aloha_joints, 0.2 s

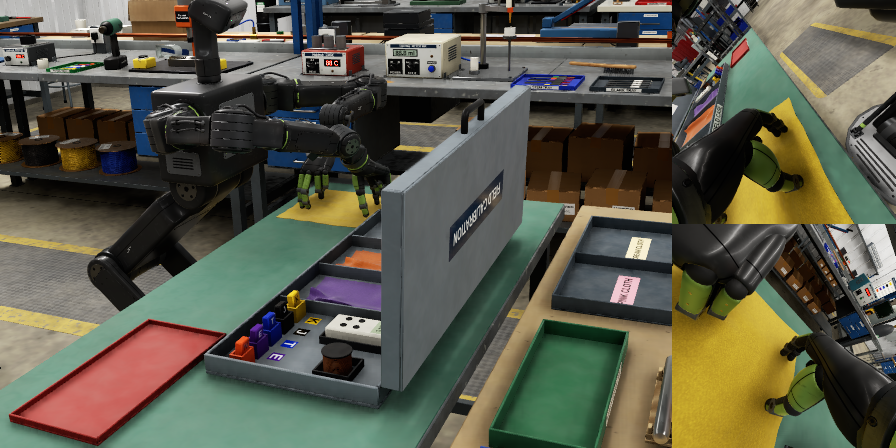R joints 101 29 -110 99 -70 36 147, 473 5 16, 17 3 -98, 1 100 3, 72, tips 15 3 124, 24 90 125, 6 90 125, -10 40 66, -21 39 59. L joints 86 41 -91 130 86 -50 -1, 304 8 16, 0 -4 -100, 0 100 -4, 72, tips 15 -3 124, 23 -90 126, 6 -90 125, -10 -40 66, -21 -39 60. Torso joints 295. Base. Camera 1285 -1774 679, -43 84 -34, 90 44 -5
[1.499, 0.714, -1.591, 2.267, 1.500, -0.872, -0.025, 0.75, 0.015, -0.003, 0.124, 0.023, -0.090, 0.126, 0.006, -0.090, 0.125, -0.010, -0.040, 0.066, -0.021, -0.039, 0.060, 1.771, 0.510, -1.916, 1.723, -1.224, 0.625, 2.560, 0.75, 0.015, 0.003, 0.124, 0.024, 0.090, 0.125, 0.006, 0.090, 0.125, -0.010, 0.040, 0.066, -0.021, 0.039, 0.059, 0.295, 0.000, 0.000, 0.000]

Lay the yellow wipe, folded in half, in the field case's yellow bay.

[1.490, 0.716, -1.597, 2.268, 1.486, -0.866, -0.025, 0.75, 0.015, -0.003, 0.124, 0.023, -0.090, 0.126, 0.006, -0.091, 0.125, -0.010, -0.040, 0.066, -0.021, -0.039, 0.060, 1.763, 0.507, -1.919, 1.717, -1.228, 0.620, 2.556, 0.75, 0.015, 0.004, 0.124, 0.024, 0.091, 0.125, 0.006, 0.091, 0.125, -0.010, 0.040, 0.067, -0.021, 0.039, 0.059, 0.295, 0.000, 0.000, 0.000]
